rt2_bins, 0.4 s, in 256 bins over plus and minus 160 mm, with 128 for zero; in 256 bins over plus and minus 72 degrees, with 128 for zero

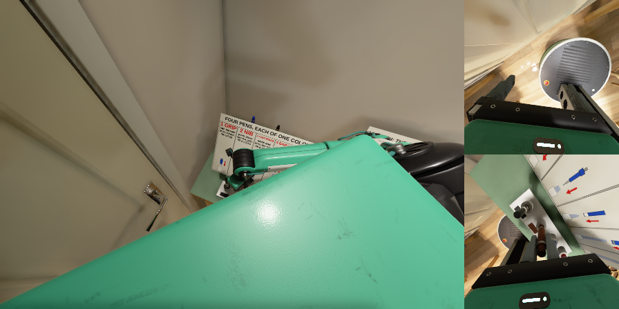R 347 -185 928, 0 0 -100, 27 -96 0, 17. L 131 289 706, 0 0 -100, 0 -100 0, 110. Base. Head -26 60. Camera 112 -29 1675, 45 -22 -87, -43 -90 0

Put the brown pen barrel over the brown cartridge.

0 128 127 127 128 127 99 254 128 128 128 128 128 128 0 128 128 128 128 128
